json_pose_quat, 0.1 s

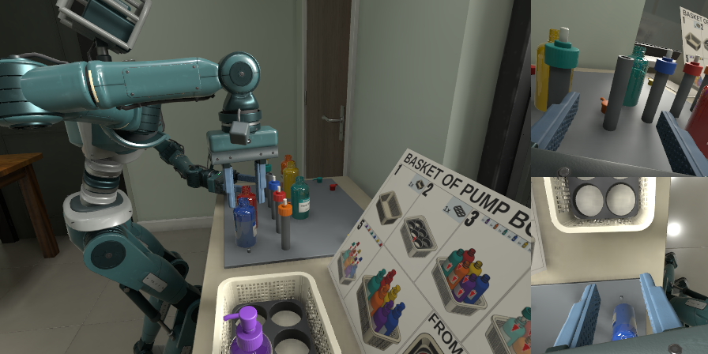R 128 -580 1027, 0 0 -100, -95 31 0, 42. L 339 -227 896, 51 -86 0, -86 -51 0, 80. Base. Camera -114 -1010 1241, 52 78 -34, 82 -57 -4
{"right": {"position": [0.128, -0.580, 1.027], "rotation": [0.002, 0.588, -0.809, 0.000], "gripper": 0.042}, "left": {"position": [0.339, -0.227, 0.896], "rotation": [0.348, 0.614, -0.350, 0.615], "gripper": 0.080}, "base": [0.000, 0.000, 0.000]}

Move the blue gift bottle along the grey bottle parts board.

{"right": {"position": [0.140, -0.559, 1.026], "rotation": [-0.002, 0.646, -0.763, 0.001]}, "left": {"position": [0.339, -0.227, 0.895], "rotation": [0.349, 0.614, -0.349, 0.616]}}
